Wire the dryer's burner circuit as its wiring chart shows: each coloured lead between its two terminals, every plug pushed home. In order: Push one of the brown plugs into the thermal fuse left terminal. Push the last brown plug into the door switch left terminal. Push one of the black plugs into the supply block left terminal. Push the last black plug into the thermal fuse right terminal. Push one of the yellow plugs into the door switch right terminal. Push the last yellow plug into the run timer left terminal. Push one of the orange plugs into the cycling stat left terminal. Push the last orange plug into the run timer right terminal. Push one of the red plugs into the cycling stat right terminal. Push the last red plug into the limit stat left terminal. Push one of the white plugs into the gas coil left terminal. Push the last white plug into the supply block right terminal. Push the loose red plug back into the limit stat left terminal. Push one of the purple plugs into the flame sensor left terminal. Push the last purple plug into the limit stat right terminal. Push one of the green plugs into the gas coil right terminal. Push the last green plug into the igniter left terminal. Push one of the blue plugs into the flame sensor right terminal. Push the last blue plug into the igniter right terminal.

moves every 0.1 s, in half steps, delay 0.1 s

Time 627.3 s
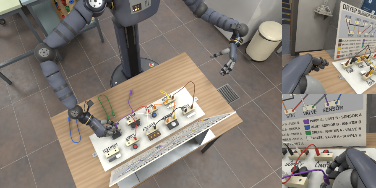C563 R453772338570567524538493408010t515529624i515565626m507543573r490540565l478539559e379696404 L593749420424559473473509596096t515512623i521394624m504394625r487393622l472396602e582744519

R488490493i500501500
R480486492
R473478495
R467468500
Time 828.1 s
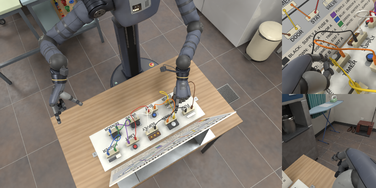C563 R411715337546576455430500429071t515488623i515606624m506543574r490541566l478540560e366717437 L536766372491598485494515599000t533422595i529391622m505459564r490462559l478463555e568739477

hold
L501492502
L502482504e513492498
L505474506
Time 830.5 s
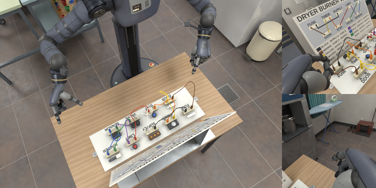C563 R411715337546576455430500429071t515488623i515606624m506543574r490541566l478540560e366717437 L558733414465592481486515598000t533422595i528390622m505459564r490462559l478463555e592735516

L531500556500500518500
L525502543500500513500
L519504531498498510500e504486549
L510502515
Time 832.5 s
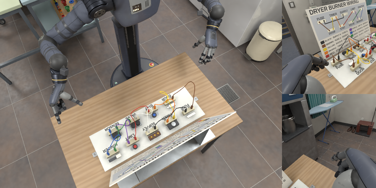C563 R411715337546576455430500429071t515488623i515606624m506543574r490541566l478540560e366717437 L565734427453586480483514598096t515512623i521394624m504393625r488393622l472398604e594732531

hold
hold
hold
hold
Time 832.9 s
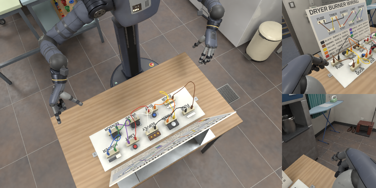C563 R411715337546576455430500429071t515488623i515606624m506543574r490541566l478540560e366717437 L565734427453586480483514598096t515512623i521394624m504393625r488393622l472399604e594732531

hold
hold
hold
hold
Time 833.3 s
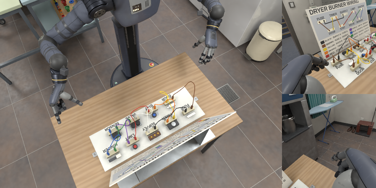C563 R411715337546576455430500429071t515488623i515606624m506543574r490541566l478540560e366717437 L565734427453586480483514598096t515512623i521394624m504393625r488393622l472399604e594732531

done
